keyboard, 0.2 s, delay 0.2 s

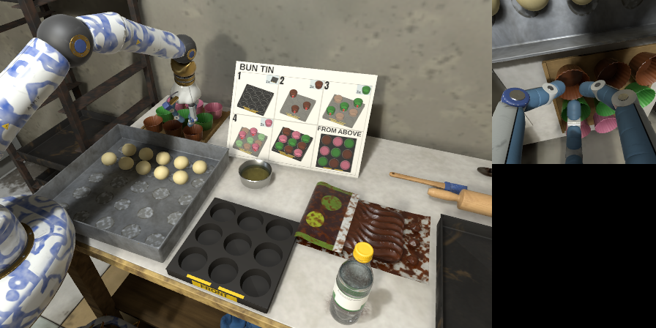R -206 598 947, -11 98 17, -52 -20 83, 20, tips 0 -21 147, 14 8 147, -15 8 147. Base. Camera 706, -2 64 77, 100 3 0

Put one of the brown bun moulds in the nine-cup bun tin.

> d1 f1 w1 x4 thumb 0 2 0
